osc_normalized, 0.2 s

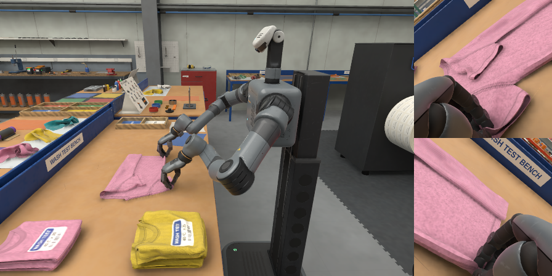R 555 -214 17, 0 0 -100, 100 -3 0, 0, tips 18 42 121, 24 58 124, 6 58 124, -13 54 121. L 480 94 17, 0 -1 -100, -99 -13 0, 0, tips 16 -44 121, 24 -57 124, 6 -56 124, -13 -52 121. Base. Camera 328 1097 606, 0 -94 -35, -100 0 1

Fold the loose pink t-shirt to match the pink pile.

[0.004, 0.001, 0.015, 0.000, 0.000, 0.000, 1.00, 0.000, 0.000, 0.000, 0.000, 0.000, 0.000, 0.000, 0.000, 0.000, 0.000, 0.000, 0.000, 0.008, 0.000, 0.026, 0.000, 0.000, 0.000, 1.00, 0.000, 0.000, 0.000, 0.000, 0.000, 0.000, 0.000, 0.000, 0.000, 0.000, 0.000, 0.000, 0.000, 0.000, 0.000]
